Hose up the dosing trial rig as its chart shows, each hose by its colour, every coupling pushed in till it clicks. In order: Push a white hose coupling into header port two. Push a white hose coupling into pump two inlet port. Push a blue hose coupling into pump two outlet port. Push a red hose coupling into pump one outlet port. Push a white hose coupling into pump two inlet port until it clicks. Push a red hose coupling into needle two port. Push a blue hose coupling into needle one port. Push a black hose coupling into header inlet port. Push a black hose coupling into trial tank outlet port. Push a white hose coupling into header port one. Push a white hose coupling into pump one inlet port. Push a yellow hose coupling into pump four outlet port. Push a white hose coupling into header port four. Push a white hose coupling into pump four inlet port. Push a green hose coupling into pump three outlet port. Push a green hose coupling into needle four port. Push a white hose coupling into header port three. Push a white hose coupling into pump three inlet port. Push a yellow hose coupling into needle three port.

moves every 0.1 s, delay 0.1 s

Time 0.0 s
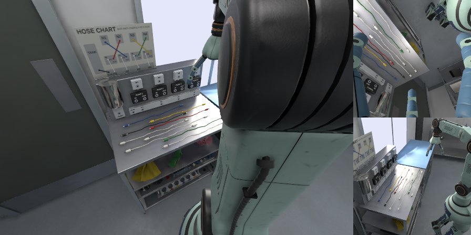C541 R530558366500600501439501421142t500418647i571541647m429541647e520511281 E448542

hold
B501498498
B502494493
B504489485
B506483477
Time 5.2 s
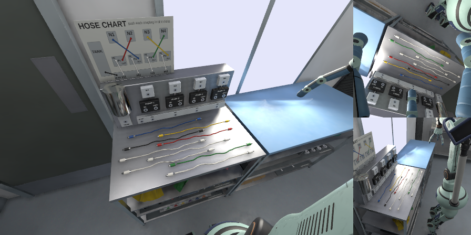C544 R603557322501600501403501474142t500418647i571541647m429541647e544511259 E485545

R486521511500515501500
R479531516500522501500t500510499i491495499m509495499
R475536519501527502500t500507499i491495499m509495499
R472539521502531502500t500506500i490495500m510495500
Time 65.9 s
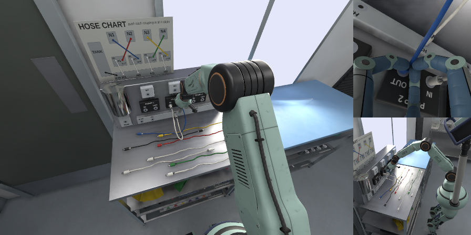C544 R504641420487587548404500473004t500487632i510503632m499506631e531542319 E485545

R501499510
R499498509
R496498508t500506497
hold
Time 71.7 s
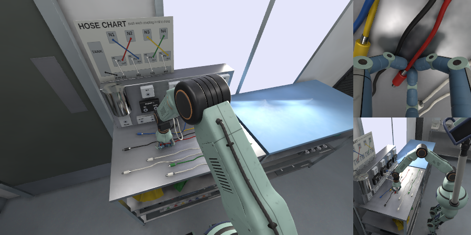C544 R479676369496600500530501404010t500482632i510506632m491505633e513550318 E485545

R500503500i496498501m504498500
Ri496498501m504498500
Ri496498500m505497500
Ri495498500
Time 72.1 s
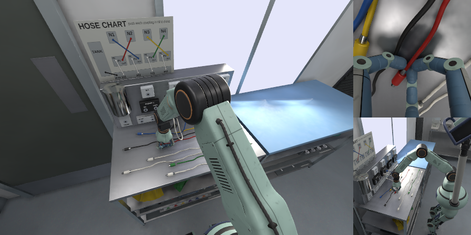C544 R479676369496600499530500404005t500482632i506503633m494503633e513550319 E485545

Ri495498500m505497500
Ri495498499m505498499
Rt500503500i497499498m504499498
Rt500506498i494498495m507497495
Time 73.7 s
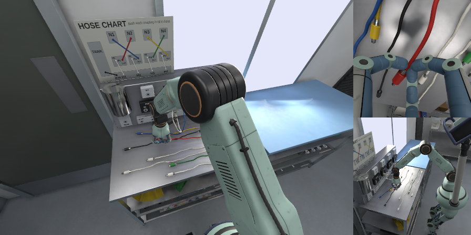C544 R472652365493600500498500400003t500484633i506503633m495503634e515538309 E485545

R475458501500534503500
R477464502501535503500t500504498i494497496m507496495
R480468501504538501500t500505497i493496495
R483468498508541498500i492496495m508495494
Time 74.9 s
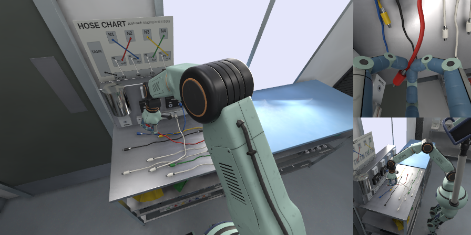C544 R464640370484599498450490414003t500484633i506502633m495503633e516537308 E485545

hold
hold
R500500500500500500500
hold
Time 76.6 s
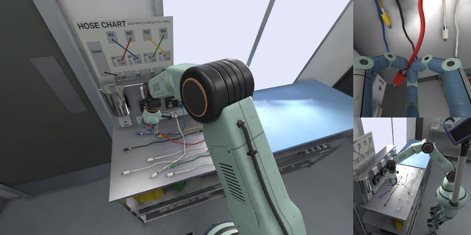C544 R464641370483599497450489414003t500484633i506503633m495503634e516537308 E485545

R500499503501506500500
R501499507503512500500
R503499511504518499500
R505499514505523499500
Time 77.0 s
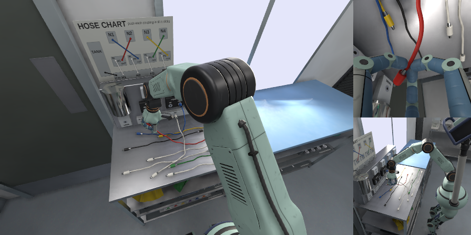C544 R465640374484599505433493426003t500484633i506503633m495503634e516537307 E485545

R507500520506526498500
R509502525506528498500
R510504529506526498500i494497496
R510505530505523497500t500505497i493497495m507496495
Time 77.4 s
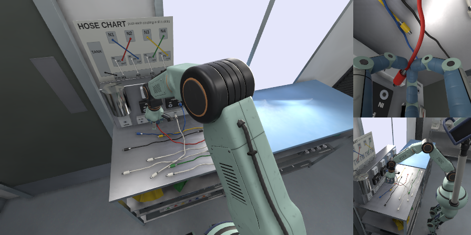C544 R469641386491598518410500457003t500484633i506502633m495503634e516538309 E485545

R507505529504519497500t500506497i492496495m508495494
R505505527503514498500t500506496i491496494m509495493
R503504523502509499500i492496495m508495494
R502503517501505500500t500504498i494498497m506497496
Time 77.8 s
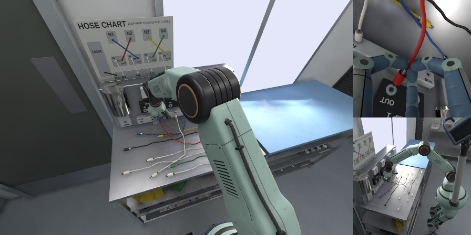C544 R471643395497597522404503474003t500484633i506502633m495503634e514545314 E485545

R500502509
R500500503
Ri494497496
hold
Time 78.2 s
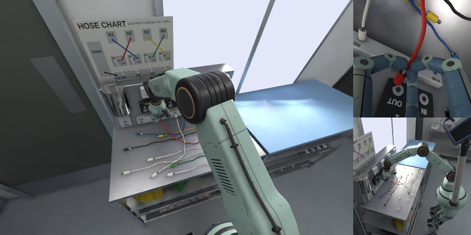C544 R471643398497597523403503475003t500484634i506503634m495503634e513547316 E485545

hold
R495500502
R491501505
R491501506
R492501505
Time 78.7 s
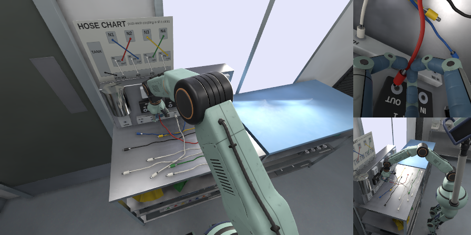C544 R468644400497597522403503475003t500484634i506503634m495503634e512549317 E485545

R494501505
R496502505
R497502505
R498502505
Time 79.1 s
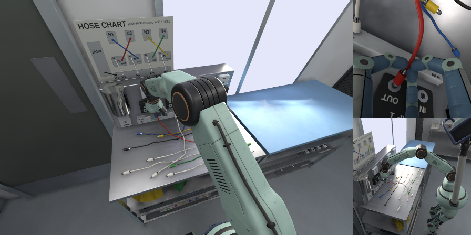C544 R466644402497597523403503475003t500484634i506503634m495503634e511552319 E485545

R499501504
R499500504
Rt500505497m507496495
Ri493497495
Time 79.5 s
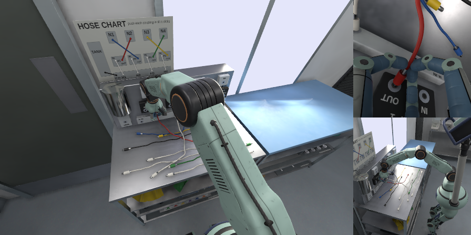C544 R466645403497597522403503475003t500484634i506503634m495503634e510554320 E485545

Rt500506496i492496494m508495493
Rt500507496i491496494m509495493
Ri490495493m510494493
R499499502t500508495i489495492m511494491
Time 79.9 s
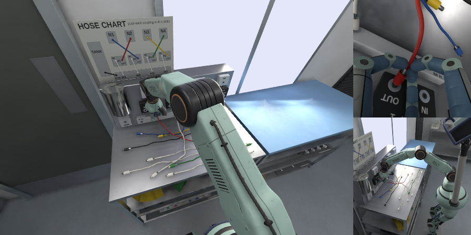C544 R466645403497597523403503475003t500484633i506502633m495503634e510553320 E485545

hold
R500499503501500500500
R500497503504499501500m510494492
R500495502508498502500
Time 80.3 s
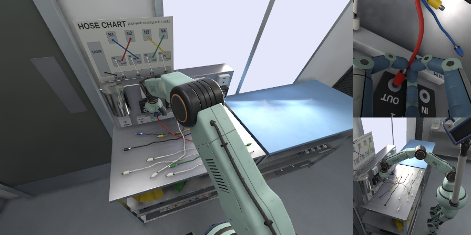C544 R466644403496596526403503475002t500484633i506502633m495503634e510552319 E485545

R501493502510498502500
R501493504510497503500
R499495506511498503500
R499498508512499503500
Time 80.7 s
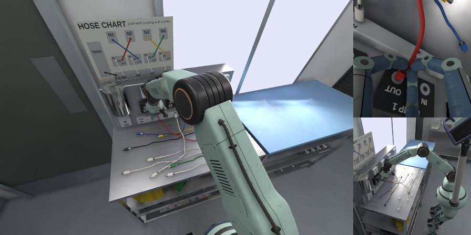C544 R466642405491591541404503473002t500484633i506502633m496503634e512546315 E485545

R497498510511499503500
R497499511508499502500
R496499513i489496493
R496500513502500501500
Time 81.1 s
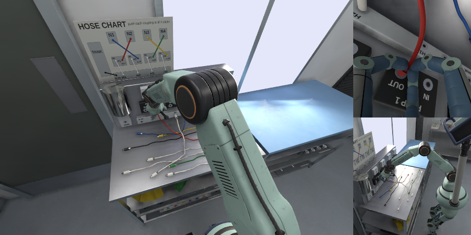C544 R465642407489587548404504472002t500485632i507501633m497504633e513545314 E485545

R497497510
R497496509
R495498508
R494501507
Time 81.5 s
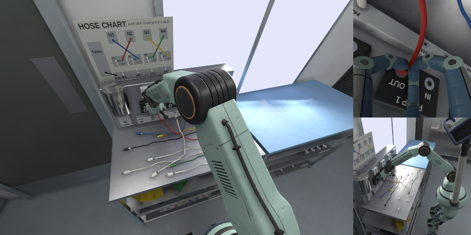C544 R465641408489587549404503473003t500485632i509501633m499503633e512545314 E485545

R497502508
R500503509
R501501509
R502499509
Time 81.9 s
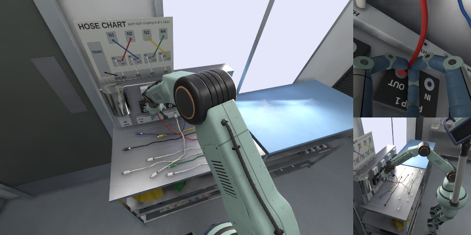C544 R465642408489586549404503473003t500485632i509501632m499504633e513545315 E485545

R499499509
R497498508
R496498508
hold
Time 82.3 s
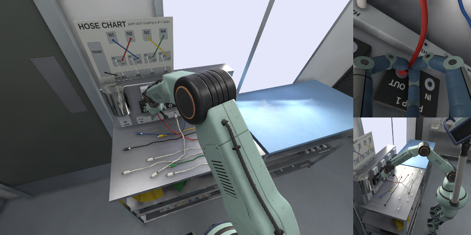C544 R465642408489586549404503473003t500485632i510501633m499504633e512545314 E485545

hold
R498499505t500505497i489497494m504494494
R499499501499499500500t500500499i497502498m495499498
R501498498494500498500t500495500i507507500m486505500
R503496495489500497500t500494500i510509500m483507500
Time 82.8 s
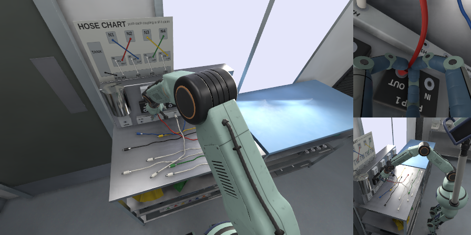C544 R465641407490588546404503473008t500483632i511504632m495505631e513545314 E485545

R505496491484500496500t500494501i510508500m483507501
R505496489482500495500i505505500m487505500
R502497493488500497500t500499500i502502500m491503500
R501499498495500499500m497501500
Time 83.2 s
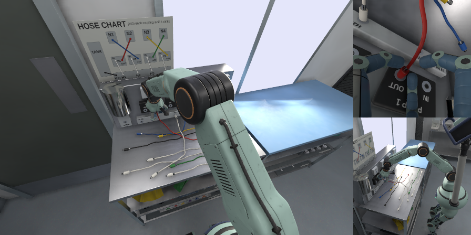C544 R467640403495596528404503472030t500478633i519511632m479512632e512548316 E485545

Rm500500501
R500500500
R501498499m502499500
R504489496500500498500m503499500
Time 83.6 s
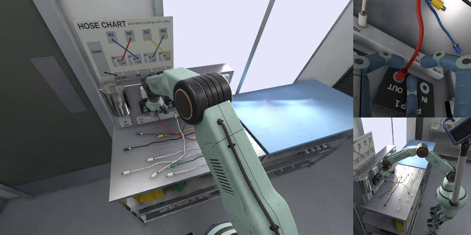C544 R467640402495596526404503472031t500478632i519511632m478512633e512548317 E485545

R510481493501500494500
R521483492504500486500
R531493493506500478500
R536514501506500475500
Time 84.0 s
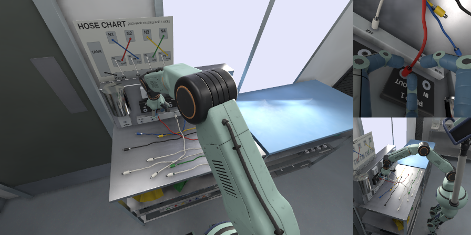C544 R477634399513594531406522473029t500478632i519511632m480511633e512543312 E485545

R536533511506500476500
R531543517505500482500
R525544518503500490500
R519539516502500495500
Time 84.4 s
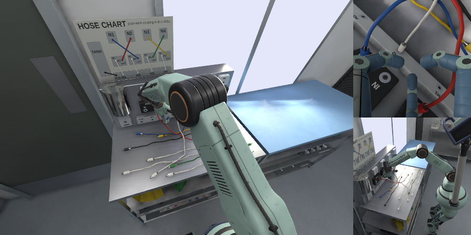C544 R491649405536586537415546475029t500478632i519511632m480511633e509553319 E485545

R516535514
R512526511
R509520509
R505511505
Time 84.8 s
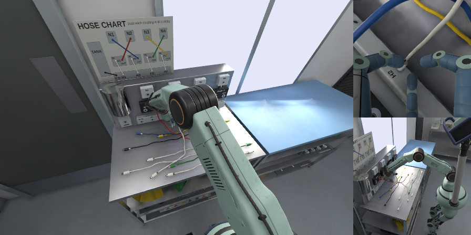C544 R496661410538585537416548476029t500478632i519511632m480511633e509562324 E485545

hold
hold
hold
R501503503502499500500
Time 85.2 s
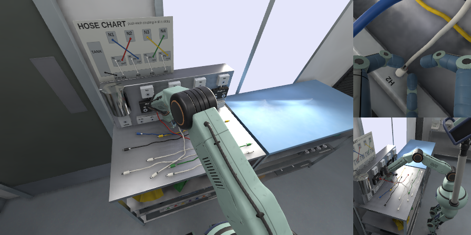C544 R497662411538585538416548476029t500478632i519511632m480511633e509562325 E485545

R503507505504497501500
R503509506505497501500
R503509506505497501500
R502506505m499499500
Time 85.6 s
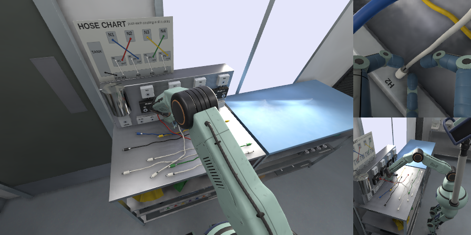C544 R497665413535582544416549475028t500478632i519511632m482512632e510562325 E485545

hold
Rm498499500
hold
Rt500505500i496498500m503496500
Rm503497500
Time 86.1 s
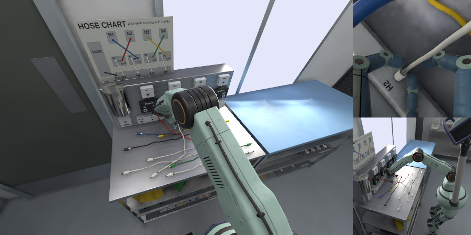C544 R498666414534582547417549475026t500479632i519511632m483511632e510562325 E485545

Ri496498500m503497500
R500500501t500504500i496497500m504497500
Ri496497500
Rt500504500i496498500m504497500
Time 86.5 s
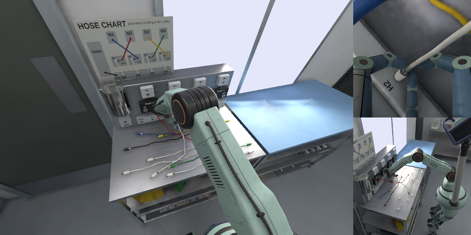C544 R498666414534582546417549475016t500484633i514508632m487508632e510562325 E485545

Rt500499500i496498500m504497500
Ri496498500m504497500
Ri496498500m504497500
Ri496497500m504497500
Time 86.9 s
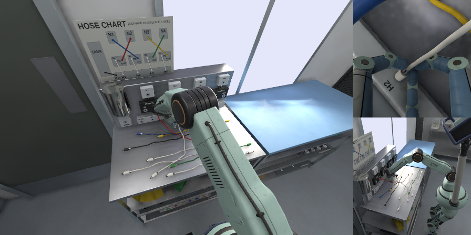C544 R498666414535582546417549475009t500484633i510506633m492506633e510562325 E485545

Ri496497500m504496500
Ri496497500m504496500
Ri495497500m505496499
Ri495497499m506496498
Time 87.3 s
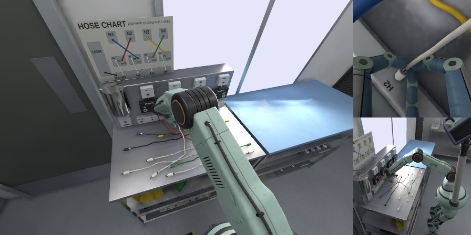C544 R498666414535582546416549475004t500483633i506503634m495503634e510562325 E485545

Ri494497499m505497498
Rt500504498i495499496m505497496
Rt500506497i494498495m507496494
hold
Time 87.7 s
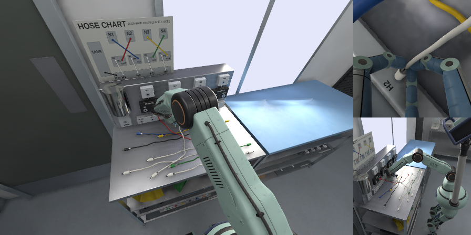C544 R498666414535582546416549475003t500483633i506502634m495503635e510562325 E485545

hold
hold
R500500503502499501500i493498495
R499499506504498502500
R499499508504497501500t500506497i492497495m508495494
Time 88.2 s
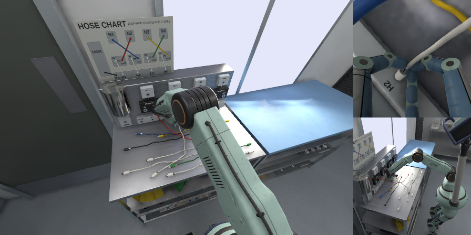C544 R497666415532581549416549475003t500484633i506502634m496503634e511562325 E485545

R498499510503498501500i491497494m508495493
R498500511502499501500t500506497i490496494m509494493
R497499512t500507497i489496493m509493493
R497497510t500507496i488495492m509492492
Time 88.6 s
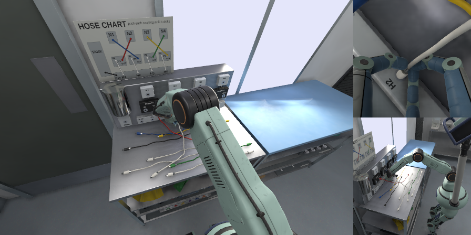C544 R497666418532580551416549475003t500485633i509502633m499504634e511562326 E485545

R496496509
R495499508i486495492
R495503507
R498504508
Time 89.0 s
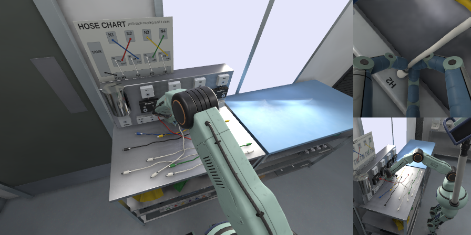C544 R496666417532580551416549476003t500484633i509501633m499503633e510563326 E485545

R502503509
R503499510
R503496510
R500497509
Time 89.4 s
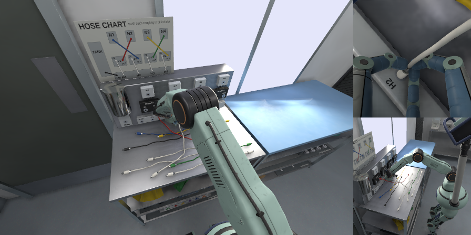C544 R498666418531580551416549475004t500485632i510501633m500505633e511562326 E485545

R496499508
R495500507
hold
hold
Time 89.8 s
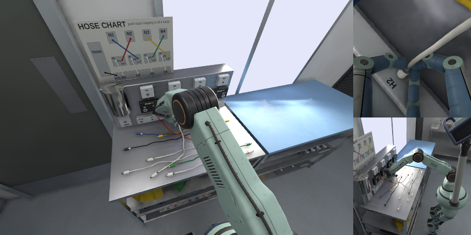C544 R497666418531580551416549476004t500484632i509501633m500504633e510563326 E485545

R498499505t500506497i488497494m504494494
R499499501t500501498i497502497m495499497
R501498497497501499500t500496500i507507499m485505499
R501496493494503498500t500494501i510509500m483507500
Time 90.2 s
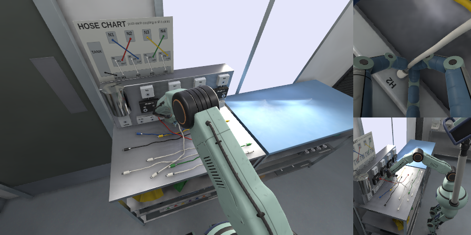C544 R498666415533581549416549475010t500482632i512505632m494507631e511562325 E485545

R501494491491505497500t500494500i510509500m482506501
R500493490490506497500t500497500m484505501
R499496493493504498500i502502501m488503501
hold
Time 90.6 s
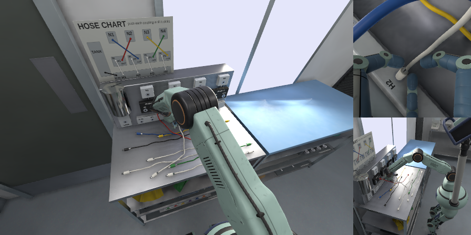C544 R498664411538584539416549475031t500478632i520512633m477512632e510562325 E485545

hold
R500499501m498500501
R499498500m499500501
R495489494499498502500m500499500
R491479486497495503500m502499500
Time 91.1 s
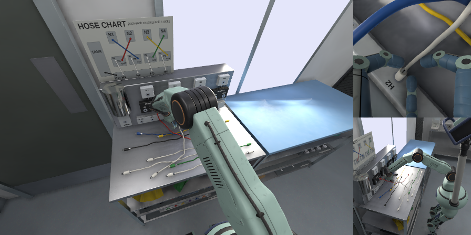C544 R498663411538584538416549475032t500478632i519511633m476513633e510560324 E485545

R487470478495492504500m504499500
R484464472494490505500m505499500
R483461466492489507500
R484460461490487508500
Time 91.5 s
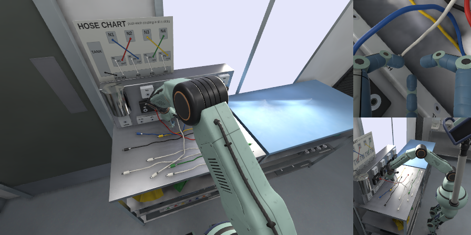C544 R491650401527589537418541461029t500478632i519511633m480512633e514544314 E485545

R484463456488485509500
R484467452487484510500
R485473449487484509500
R486479445486484508500
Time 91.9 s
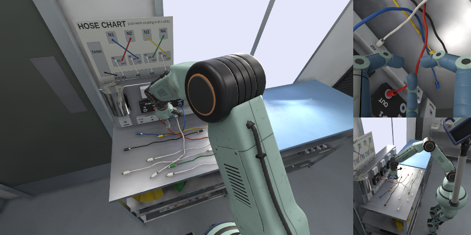C544 R484635381508596526425523438028t500478632i519511633m481511633e521529300 E485545

R487486443487484506500
R487491442488484505500
R486499442489484504500
R487507443489485504500
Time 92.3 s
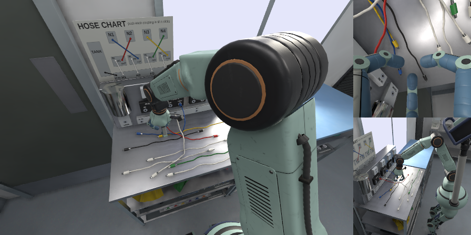C544 R477630353495600508443504418028t500478632i519511633m481511633e525522289 E485545

R488520447490486503500
R489531454492488502500
R492539465495491501500
R495543476496493501500
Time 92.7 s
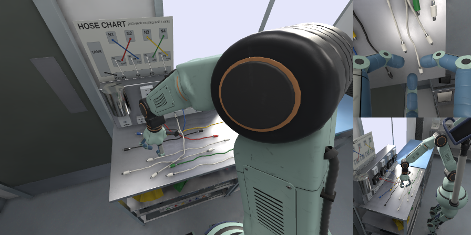C544 R473640334492600497458493410028t500478632i519511633m481511633e522522288 E485545

R497542485
R499538492499498500500
R499531496
R500524498
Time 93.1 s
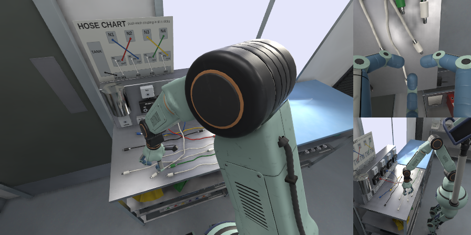C544 R472659328492599493463491408028t500478632i519511633m481511633e515528295 E485545

R500512499
hold
hold
R500500500
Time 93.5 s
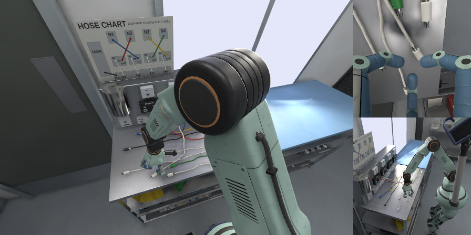C544 R472662328492599494463491408028t500478632i519511633m481511633e514530296 E485545

R501502501
R504511502
R507521504
R507526504
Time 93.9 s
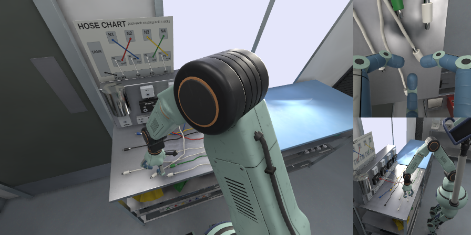C544 R473665329492599493463491408028t500478632i519511633m481511633e513532299 E485545

R505526503
R502522501
R500516500
R500508499
